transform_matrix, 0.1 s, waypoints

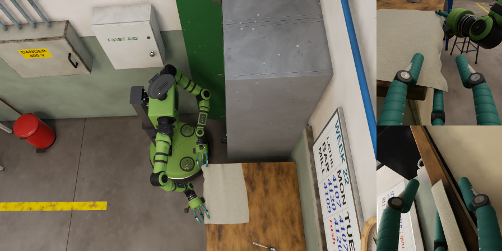R 287 -719 -10, 47 -88 -8, -3 8 -100, 60. L 282 -370 11, 7 -99 -12, -86 -12 49, 50. Camera 445 -985 2159, -11 39 -91, 99 1 -12
right matrix: -0.881 -0.034 0.473 0.287 -0.474 0.078 -0.877 -0.719 -0.007 -0.996 -0.085 -0.010; gripper: 0.060
left matrix: 0.504 -0.860 0.072 0.282 -0.066 -0.122 -0.990 -0.370 0.861 0.495 -0.118 0.011; gripper: 0.050

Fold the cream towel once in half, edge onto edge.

right matrix: -0.882 -0.055 0.468 0.279 -0.471 0.088 -0.878 -0.723 0.007 -0.995 -0.103 -0.006; gripper: 0.047
left matrix: 0.504 -0.860 0.072 0.282 -0.068 -0.123 -0.990 -0.372 0.861 0.495 -0.120 0.010; gripper: 0.040
